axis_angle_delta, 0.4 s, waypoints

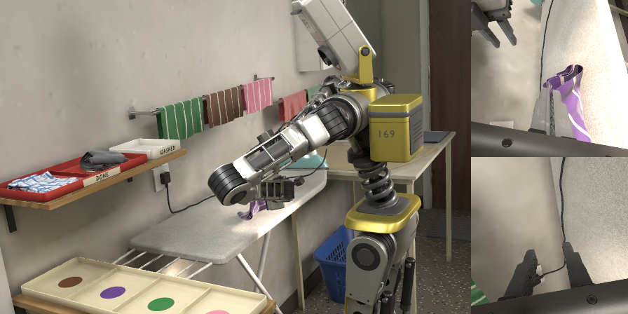R 500 -120 1039, 86 9 -50, -50 -5 -87, 35. L 362 46 974, 71 -64 -29, -22 19 -96, 2. Base. Camera -519 1482 1513, 55 -80 -24, -84 -54 -10

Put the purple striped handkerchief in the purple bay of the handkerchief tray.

right position: 0.0 0.0 0.0; rotation: 0.74 0.56 -0.37 0.1
left position: 8.1 3.5 8.9; rotation: 0.54 0.65 0.54 8.1; gripper: 0.0
base: 0.0 0.0 0.0
